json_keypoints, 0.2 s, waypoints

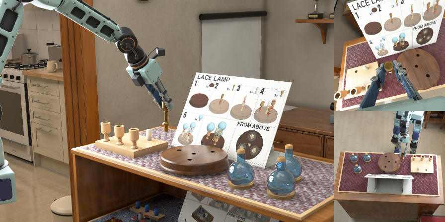R 662 122 208, 57 16 -81, 27 -96 0, 27. Camera -153 -1380 546, 47 86 -21, 87 -48 -2
{"arm": {"points": [594.1, 102.1, 304.4, 656.0, 144.2, 207.7, 668.6, 99.0, 207.5]}}

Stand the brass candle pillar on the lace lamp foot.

{"arm": {"points": [604.2, 60.1, 299.9, 671.4, 87.0, 202.6, 676.2, 52.5, 202.6]}}
